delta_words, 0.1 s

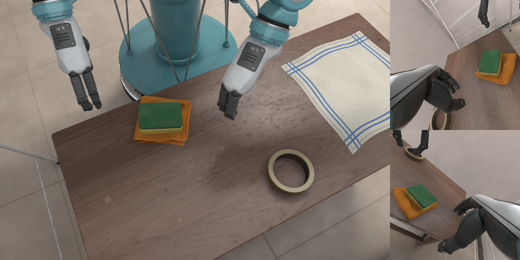R -209 485 356, 0 100 0, 27 0 -96, 82, tips 15 -2 124, 21 95 126, 4 95 125. L 78 486 318, 0 100 1, 51 -1 86, 26, tips 15 -26 124, 21 -68 125, 4 -67 125. Camera 1099, 0 89 46, 100 0 0

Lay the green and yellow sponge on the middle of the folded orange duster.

done
